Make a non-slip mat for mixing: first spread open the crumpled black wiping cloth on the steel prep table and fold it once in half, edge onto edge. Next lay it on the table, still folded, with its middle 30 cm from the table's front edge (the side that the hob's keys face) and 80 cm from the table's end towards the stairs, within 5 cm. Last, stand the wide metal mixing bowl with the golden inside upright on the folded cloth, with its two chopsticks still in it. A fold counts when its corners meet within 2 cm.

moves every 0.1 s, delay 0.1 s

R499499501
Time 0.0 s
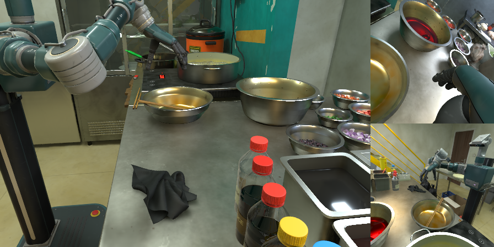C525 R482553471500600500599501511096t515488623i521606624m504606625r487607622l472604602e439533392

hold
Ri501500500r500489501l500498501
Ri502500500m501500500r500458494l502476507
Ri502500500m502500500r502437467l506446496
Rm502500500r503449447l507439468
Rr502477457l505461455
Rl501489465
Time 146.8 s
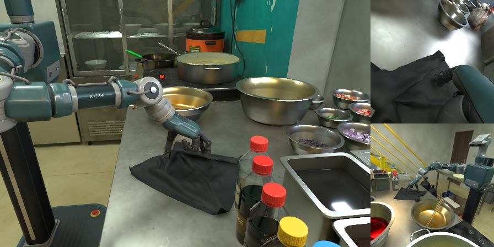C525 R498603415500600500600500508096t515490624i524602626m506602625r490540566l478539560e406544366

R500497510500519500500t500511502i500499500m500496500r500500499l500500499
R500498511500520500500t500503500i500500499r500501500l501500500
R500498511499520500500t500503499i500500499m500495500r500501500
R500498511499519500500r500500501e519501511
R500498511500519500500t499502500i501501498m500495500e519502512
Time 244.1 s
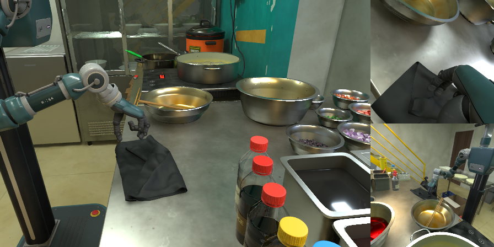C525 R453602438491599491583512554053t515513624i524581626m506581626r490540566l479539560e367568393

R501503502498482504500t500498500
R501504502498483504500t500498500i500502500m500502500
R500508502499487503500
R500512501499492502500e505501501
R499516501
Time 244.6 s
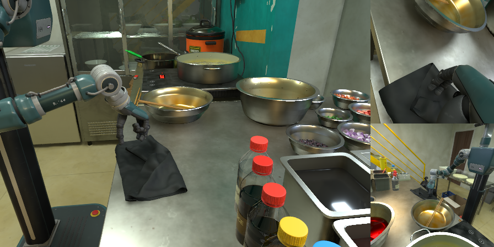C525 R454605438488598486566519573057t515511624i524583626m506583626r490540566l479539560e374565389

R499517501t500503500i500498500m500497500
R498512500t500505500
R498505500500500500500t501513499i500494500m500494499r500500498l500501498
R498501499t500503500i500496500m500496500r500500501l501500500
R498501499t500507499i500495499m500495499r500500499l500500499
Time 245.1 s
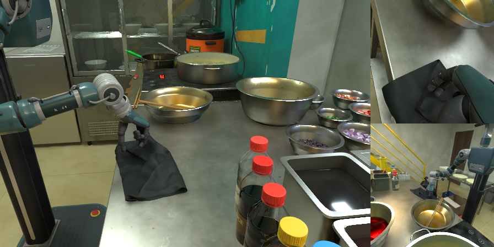C525 R453610438488598485565519574043t515520624i524578626m506578625r490540565l479539559e373566390

R498500499t501517497i499490499m500489498r500500498l500500498
R498500499t500503500i500495500m500496500r500500501l500500501
R498500499i500499500l500500501
R497500499t501510498i500493499m500494499r499500500l501500500
Rt503528490i499485496m499485495r500500497l501500497
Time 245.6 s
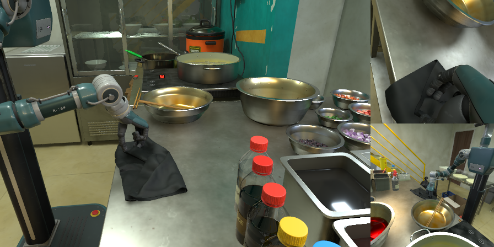C525 R453611437488598485565519573032t515524624i523572625m506572625r490540566l479539559e372566390

R498499500t504536485i498481495m499482493
R498499499t503526488i498485495m499486494r500500497l501500497
R498499499t501513495i499490497m500491498r500500497
R498498499t500509497i499489497l500500498
R498498499t501510495i498487496m500493498r500500497l500500498
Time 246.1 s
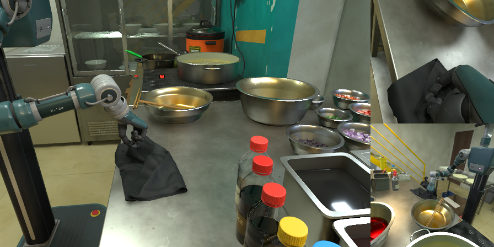C525 R452611436488598485565519573000t518553615i523559623m506553620r490540561l479539555e371565389

R497499499t500510495i498486496l500500498
R497499500t501513494i498485495m500493498r500501497l500501498
R498499500t501514493i498484494m500493498l500501498
R498499499t501513493i498485494
Rt501510496i498486495m499497500r500501499l500501499
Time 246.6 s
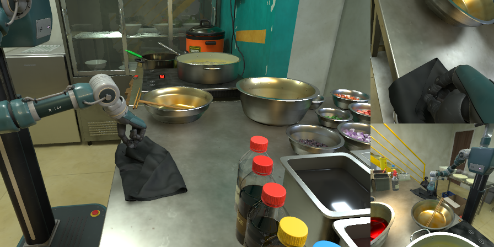C525 R451610435488598485565519573000t518554617i524558624m506546619r490541557l479540552e370564388

Rt500505499i498489497m500501502
R499499501t499501501i497491498m500503503r499501499l500501499
Rt501512494i496485494m500498499r499502499l500501500
Rt502521487i495480491m499492496
Rt502522486i496479490m499492495
hold
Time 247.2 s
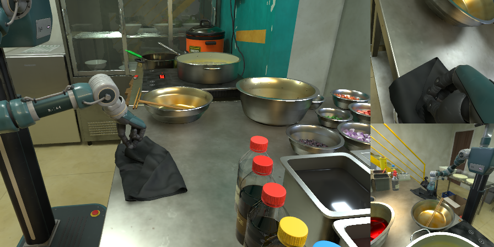C525 R451610435488598485565519573000t517553619i522558625m506545620r490543556l478542551e370564388

Rm499497498
Ri501477490
hold
R501495502m499496499
R504486504t502522486m499495498
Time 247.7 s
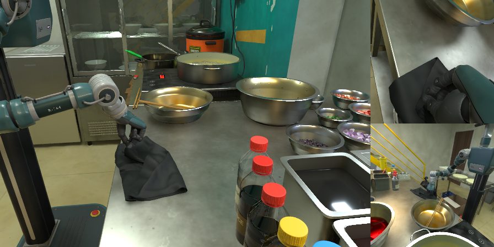C525 R451610435487598485565519573000t518554618i526556625m506543618r490543556l478542551e370564388

R508481502502498499500i493481491
R511483496504494497500l500500499
R514488490507490495500t503518488i494487494m500495498
R516491486509488494500t503515490i495492496m500495497
R517493484510487494500t503514491
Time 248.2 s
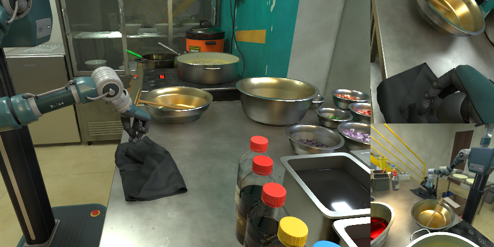C525 R457603433493599491558511581000t517562615i525545621m505542619r490543556l478542551e374562386

R518494483509487493500
R514495487507490494500i497490495m500496498
R506497494504495497500t503507496i498492497m500499500r500501498l500501499
Rt501499501i500496498m500503502l500501498
Rt500492505i501500499m500506504r500501498
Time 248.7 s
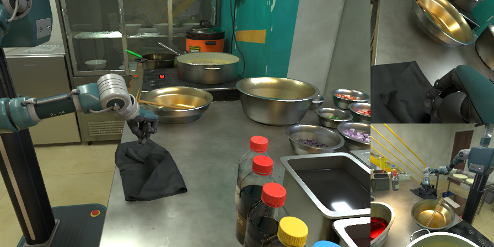C525 R464601428502600503544496590000t515562615i523547623m505542619r490544555l477543549e377559383

Rt499485508i501504500m500509505r500501498l500501498
Rt498481509i501506501m500510505r499500500l501500501
Rt497482509i502505501m500510504r500499503l501498503
Rt497482508r500498504l501498505
R499499501r500498504l501498504
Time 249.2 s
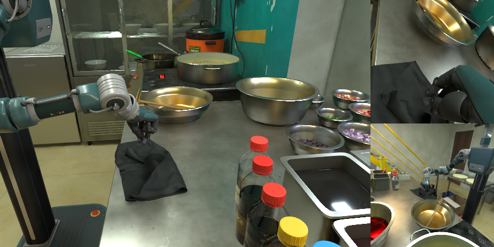C525 R464601428502600503545496589000t516561619i525551622m505546621r490543556l478542550e377559383

Rt496484505i501501501m499506503r500499503l501499503
Ri501501501
Ri502501501r500500501
Rt496486505i502502501
Rt495487505r500500501l500500501
Rt495487504i501501500m499505502
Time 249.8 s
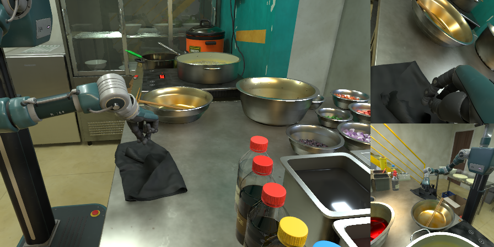C525 R464601428502600503545496589000t516557620i527550623m504547621r490542560l478540554e377559383

Rt495481506i503510503m500513504r500499501l501500501
Rt492453507i503535506m499537508r500500502l500500502
Rt494440502i503548503m500553504r500500502
R499499501t500451497i500538498m501543500r500500502
Rt503471494i499522496m502523498r500500502l500500502
Rt503487497i497512497m501512498r500500502
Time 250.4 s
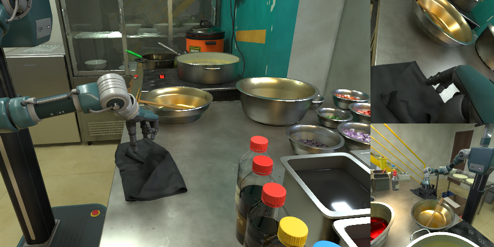C525 R464601428502600503545496589087t511496624i530596627m504600626r490541563l478540557e377559383

Rt502495499i496509497m501506499r500500502
Ri496504498m501503499l501500501
Rt501500501i497501500r500499501
Rt501499500r500499501l501499501
Rt501500500
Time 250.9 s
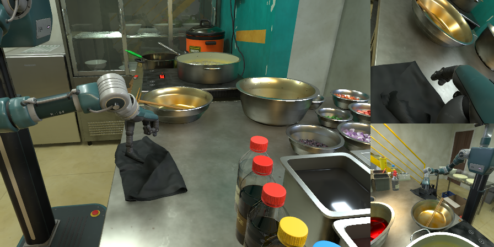C525 R464600428502600503545497589096t514488623i525606624m506607625r490541565l479540559e377559383

hold
R499504501i499499500m500499500
R499513501
R499521501i499500500
R499522501
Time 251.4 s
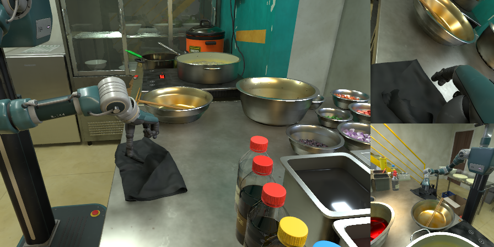C525 R464604428502600503545496589096t515488623i524605624m506606625r490540566l479539559e377560383

R499519501
R499517500
R499513501
R499507501
hold
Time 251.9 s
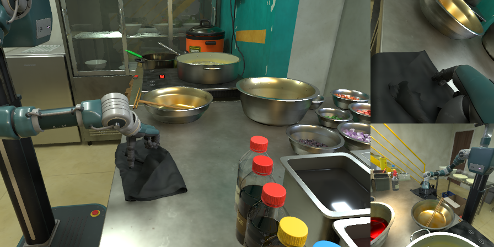C525 R464613428502600503545497589096t515487622i524606624m506606625r490540566l479539559e376562386

hold
Rt501501501
hold
hold
Rt501502500
R502502501
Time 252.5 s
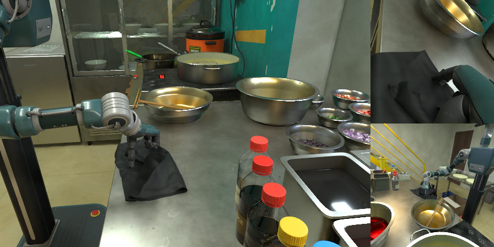C525 R464612428502600502545497589096t515487623i524606624m506606625r490540566l479539559e376562386

R509501502
R516501503t500503501
R519501503t500503501
R520501503t499504501
R520501503t499505501
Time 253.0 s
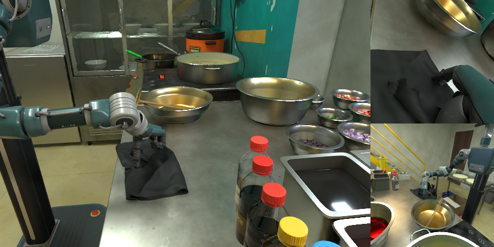C525 R470613428501600502545497589096t516487622i524606624m506606625r490540566l479539559e383563388

R520501503t499505501
R522501503
R525501504t498503500
R527501504
R528501504
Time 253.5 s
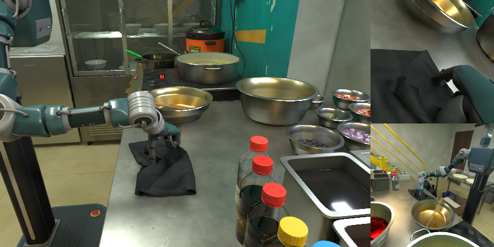C525 R481613429501600502545497589096t517490623i524606624m506606625r490540566l479539559e392564392

R528501504t498502501
R528501504
R528501504t498503501
R528501504
R528501504
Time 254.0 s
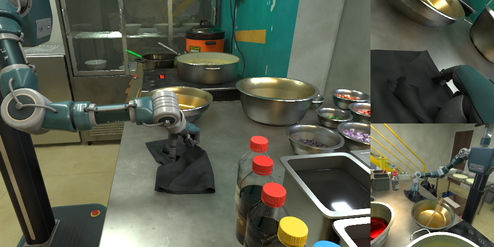C525 R495613431501600503545497589096t515490623i524606624m506606625r490540566l479539559e407563399

R529501504
R528501504
R528501503
R528501504t499502500
R524501503
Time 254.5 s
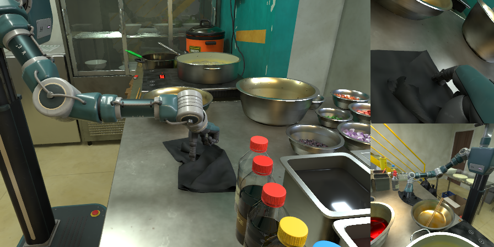C525 R510613432501600503545497589096t515490623i524606624m506606625r490540566l479539559e421558407

R513501503
Rt500502501
hold
hold
hold
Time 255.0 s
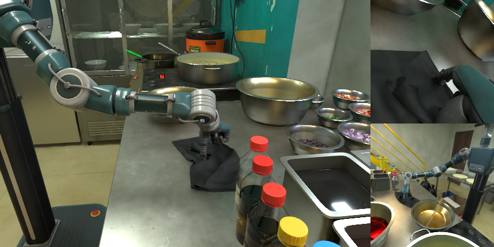C525 R517613433501600503544497590096t515491623i524606624m506606625r490540566l479539559e428554411

Rt500502500
Rt500501500
Rt501501500
hold
hold
R498501500
hold
hold
hold
Rt501501500
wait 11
Rt502501500
hold
hold
hold
hold
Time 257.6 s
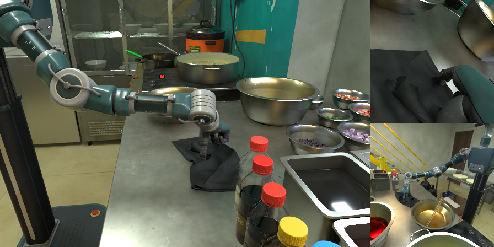C525 R517613433502600503544497590096t516491623i524606624m506606625r490540566l479539559e428554411

hold
hold
hold
hold
hold
Rt501501501
hold
hold
hold
hold
Rt501501500
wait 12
R497489500t501504501i500498501m500497501
R496477500t500506502i500495501m500494500
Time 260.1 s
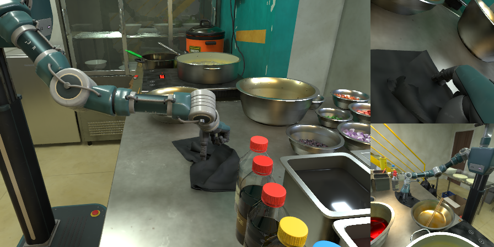C525 R517613433502600503544497590096t516491623i524606624m506606625r490540566l479539559e428554411

R494472498500498499500t499503502i500495501
R492476496500495500500t499502501i500499500m500498500
R492484494500490500500i500501499m500497500
R493491494500485500500t500503499m500495500
R492497493500483500500
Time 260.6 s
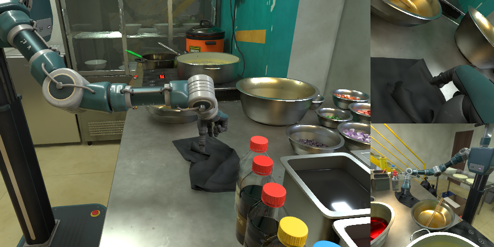C525 R514602431502600503535497593087t515496625i523596627m506599625r490540566l479539559e428552407

R491498492500482500500t500503499i501500498m500495500
R490499491499482500500t500501500i501500498m500499500
R490499491499482500500t500511501i500501499m500494500r500500499l500500499
R490499491499482500500t500504500i500503499m500497500r500500501l500500501
R489499492499482501500t500505500i500496500m500495500r500500501
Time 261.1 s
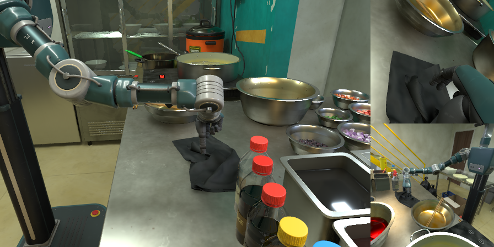C525 R511602427501600503508497600079t515501624i524596626m506594625r490540566l479539559e432547407

R489499492499482501500i500491500l500500501
R489499491499482500500t500510500i500497501m500495500r500500499l500500499
R490499491499482500500t501524498i499493501m500488499r500500497l501500497
R490499492499484500500t500501500i500498499m501497500r500500499l501500500
R493499496500489500500i500495499r500500501l500500501
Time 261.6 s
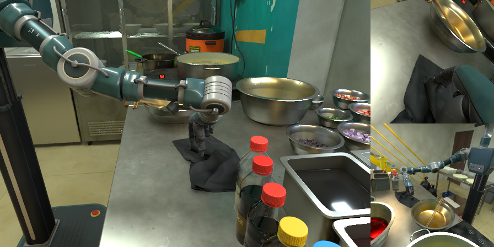C525 R506602422500600502476498597058t516515624i523591627m506585625r490540565l479539559e437541409

hold
hold
hold
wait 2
R497498501
hold
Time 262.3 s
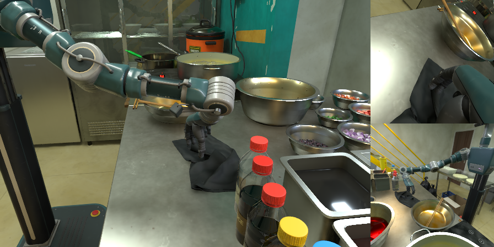C525 R505602420499600502466498594062t515508624i523586626m507585625r490540566l478539560e439539410

hold
R497499502
hold
hold
hold
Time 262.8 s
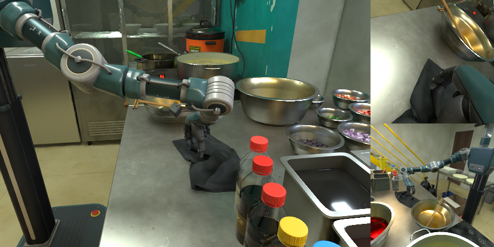C525 R504602420499600502466498594062t515508624i523586626m507585625r490540566l478539560e438540410

R498498501
Re501503499
Re500508497
Re500511496
Re500512496
Re500514496
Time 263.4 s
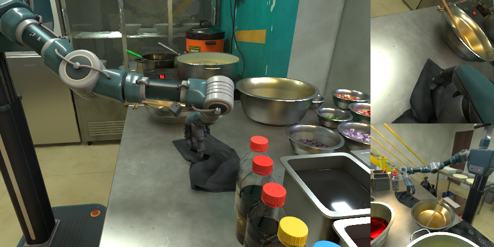C525 R504602420500600502466498594062t515508624i523586626m507585625r490540566l478539560e437545408

R498498501e500515496
Re501515496
Re501516497
Re502516497
Re502515497
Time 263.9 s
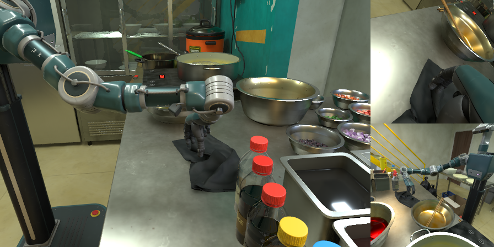C525 R504601420500600502466498594062t515508624i523586626m507585625r490540566l478539560e436554405

Re502515497
Re503515498
Re503515498
R498499501e503514499
Re503512499
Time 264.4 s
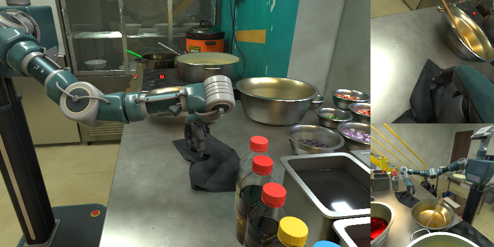C525 R504601420500600502466498594062t515508624i523586626m507585625r490540566l478539560e437562403

Re503509500
R498500501e503507500
Re503505501
hold
hold
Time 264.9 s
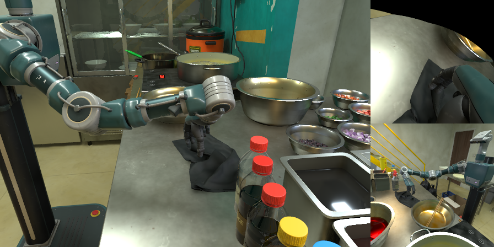C525 R504601420500600502467498594062t515508624i523586626m507585625r490540566l478539560e437566403

hold
R500513497500502500500t500498500i500501500m500502500e500499497
R501526494500504500500e500501496
R501529494e499502499
R500522498
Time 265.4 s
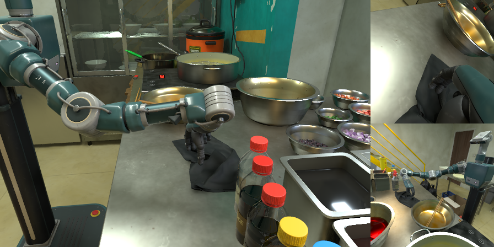C525 R505609418499600502470498595065t515507624i523587626m507587625r490540566l478539560e437567402

R498513501
R498505501499500500500
hold
hold
Rt500497500i500503500m500503500
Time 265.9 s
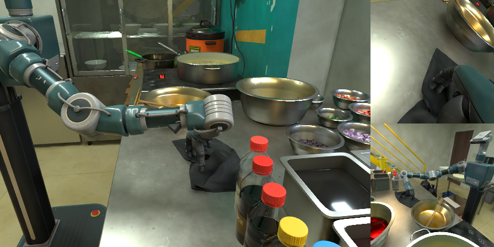C525 R505612418499600501470499595066t515506624i523587626m507588625r490540566l478539560e437567402

R499502500
R499502499t500493500i500505500m500505500
R499502499t501495500i500502500m500502500
R499502499t501491500i500505500m499505501
R499502499t501494500i500503500m499503501
R499502499t501491499i500506500m500506500
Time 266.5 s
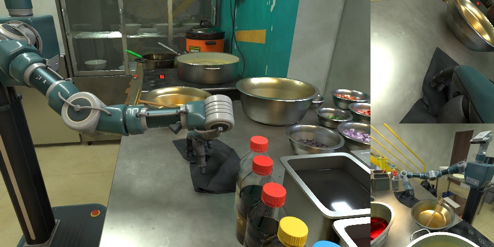C525 R505612418500600501470499595082t515497624i524594626m506594625r490540566l478539560e437567402

R498502499m500505500
R498502499t501493499i500506500m500508500
R499501499i500503500m500507500
R499501499500500500500t501495498i500505499m500510499
R499501500i500503499m500508499
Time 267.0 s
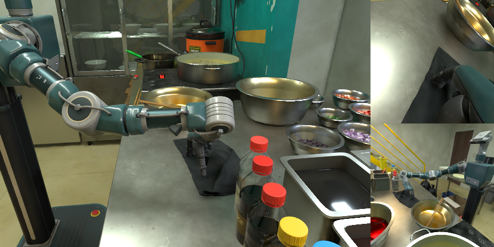C525 R506613417499600502470498595096t516489623i524601626m506603625r490540566l478539560e437566402

R499501499t500494497i500505498m500509499
Ri500503499m500504500
Rt500497499
Rt500502501m500500501
R498500501500500500500t500504502m500499501
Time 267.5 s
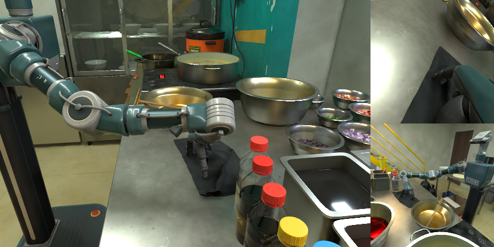C525 R506613416499600502470498595096t516484621i524606624m506610625r490540566l478539560e437566402

Rm500498501
Rt500503501m500497501
R499500501t500504501
Rt500505501m500496500
Rt500505501
Rt500504501m500497500
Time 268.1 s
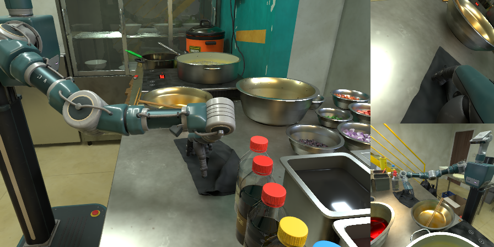C525 R506613416499600502470498595096t515489623i524606624m506607625r490540566l478539560e438566402

Rt500504501
Rt500504501
Rt500505501m500499501
Rt500503501
Rt500502500
Rt500501500
hold
Rm500499500
hold
Rt501501500
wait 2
Rt501502501
Rt501501501
hold
